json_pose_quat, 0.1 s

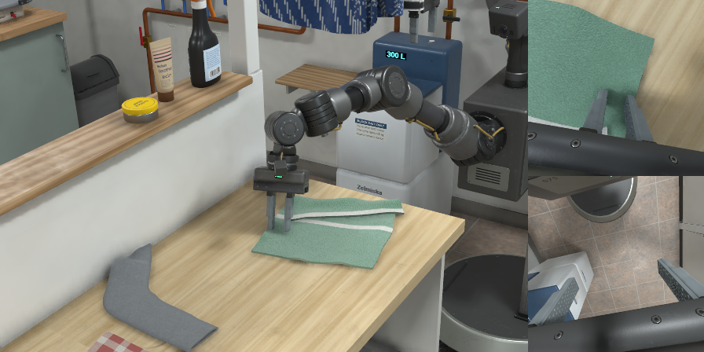R 312 51 207, 0 0 -100, 0 100 0, 110. L 249 900 18, -11 32 -94, 95 31 -1, 25. Camera -604 2133 879, 52 -73 -44, -82 -57 -4
{"right": {"position": [0.312, 0.051, 0.207], "rotation": [0.000, 0.000, 1.000, 0.000], "gripper": 0.110}, "left": {"position": [0.249, 0.900, 0.018], "rotation": [0.144, -0.580, -0.796, -0.099], "gripper": 0.025}}

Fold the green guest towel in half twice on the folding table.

{"right": {"position": [0.313, 0.051, 0.207]}, "left": {"position": [0.251, 0.900, 0.016], "rotation": [0.142, -0.580, -0.796, -0.099]}}
